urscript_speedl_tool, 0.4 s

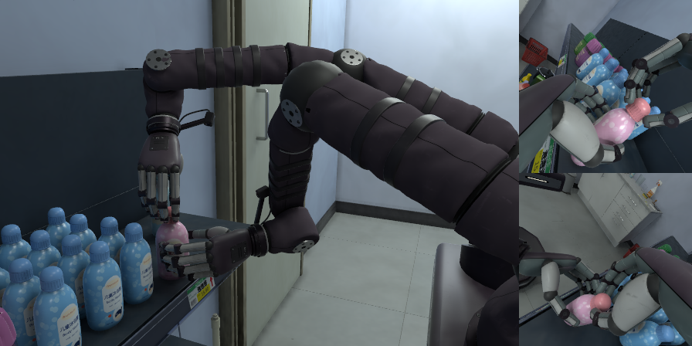R -165 297 780, 0 100 0, 11 0 -99, 24, tips 15 21 139, 21 59 141, 4 61 140, -12 56 136, -27 58 121. L -167 359 778, -95 10 30, 30 0 95, 45, tips 16 -10 140, 21 -70 141, 4 -70 140, -13 -69 136, -27 -67 121. Camera 1353, 0 27 96, 100 0 0

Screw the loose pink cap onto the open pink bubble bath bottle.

speedl(in_tool([-0.002, 0.005, 0.001, 0.01, -0.02, 1.27]), a=5) # right
rq_move(238) # right
set_thumb([0.000, 0.001, 0.001]) # right
set_index([0.002, -0.008, 0.000]) # right
set_middle([-0.001, -0.007, 0.001]) # right
set_ring([0.000, -0.005, 0.000]) # right
set_little([0.000, 0.000, 0.000]) # right
speedl(in_tool([0.000, 0.000, 0.000, 0.00, 0.00, 0.00]), a=5) # left
rq_move(188) # left
set_thumb([0.000, 0.000, 0.000]) # left
set_index([0.000, 0.000, 0.000]) # left
set_middle([0.000, 0.000, 0.000]) # left
set_ring([0.000, 0.000, 0.000]) # left
set_little([0.000, 0.000, 0.000]) # left
